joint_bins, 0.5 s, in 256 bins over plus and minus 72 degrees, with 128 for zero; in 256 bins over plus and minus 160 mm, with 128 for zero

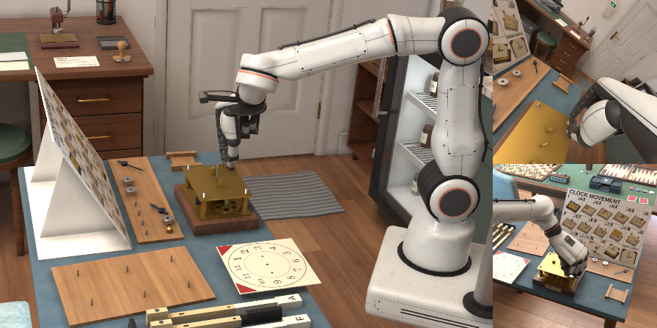R joints -20 0 109 -62 79 70, 564 49 104, 0 1 -100, 53 -85 -1, 7, tips 19 45 176, 23 86 179, 9 62 92, -14 58 82, -31 58 74. Torso joints 345. Base. Camera 70 1614 913, 25 -86 -45, -95 -31 7

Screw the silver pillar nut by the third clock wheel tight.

126 139 116 122 152 141 0 129 132 126 129 125 126 128 129 127 128 130 127 128 128 128 128 128 128 128
